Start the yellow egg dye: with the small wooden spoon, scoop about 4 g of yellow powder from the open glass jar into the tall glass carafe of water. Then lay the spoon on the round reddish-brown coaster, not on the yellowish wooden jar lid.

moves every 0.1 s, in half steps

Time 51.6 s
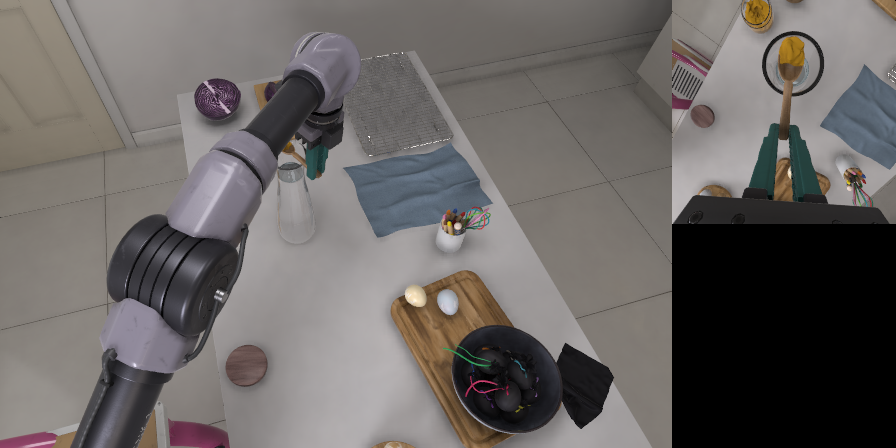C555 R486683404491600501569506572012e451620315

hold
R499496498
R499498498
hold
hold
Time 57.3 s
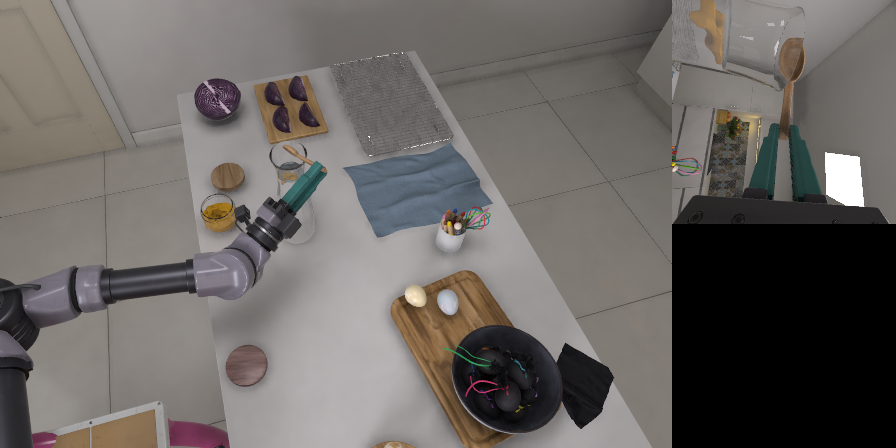C555 R489679405563469571469406486012e357686329

hold
hold
hold
hold
hold
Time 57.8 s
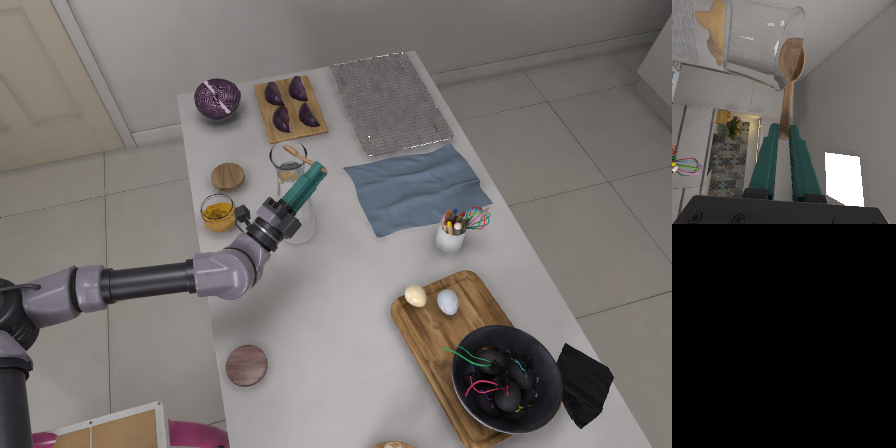C555 R489679405563469571469406486012e357686329

hold
hold
hold
R500494497499500498500
R499488498496498498500
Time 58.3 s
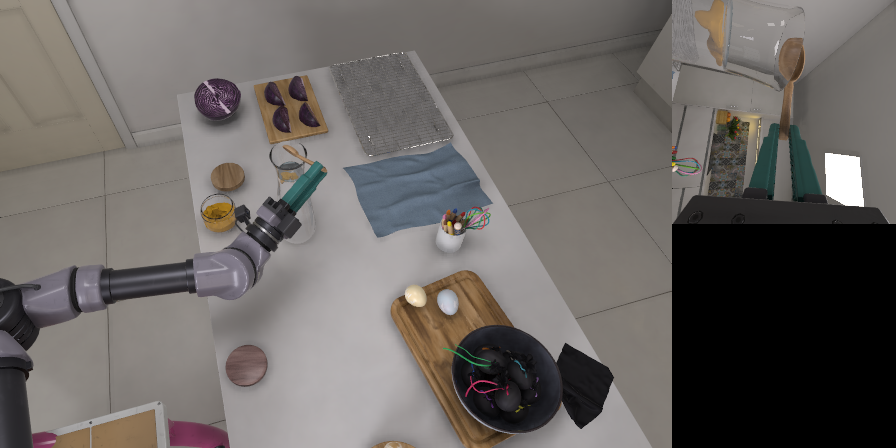C555 R489678405563469571469406486012e357686329

R500480500492498499500
R498472501489496499500e505434503
R497464505485494497500e511408501
R494456508481494495500e513402497
R494452508478492495500e516394492
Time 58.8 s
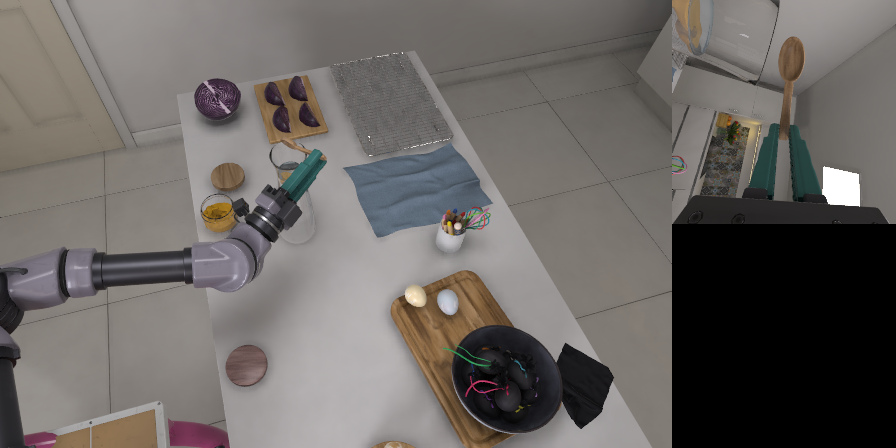C555 R488671406559476577466406497012e359668330

R494456508477492493500e521392488
R490462510477490491500e520410486
R485472513476488489500e513436487
R481480515476488489500e508452488
R472482520476488489500e504460486
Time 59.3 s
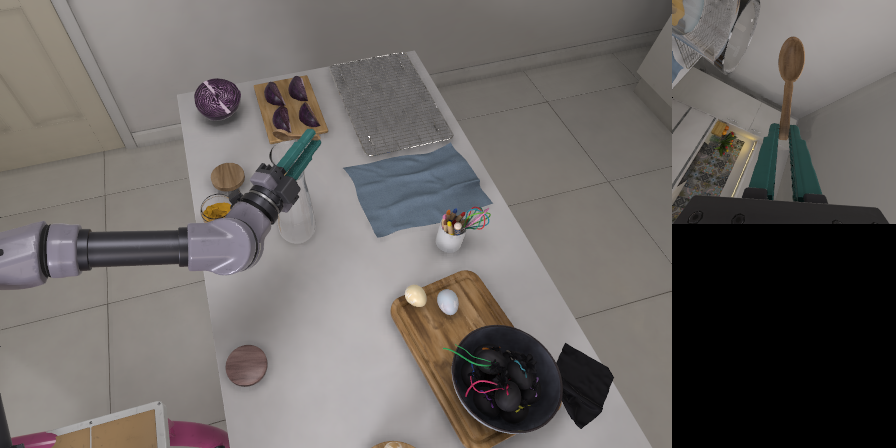C555 R485662410550490586457411514012e363647326

R466486525476486489500e499464486
R460490527476486489500e499468486
R457490527476486489500e496472485
R453492528478484489500e494476487
R452496529480484488500e493482488
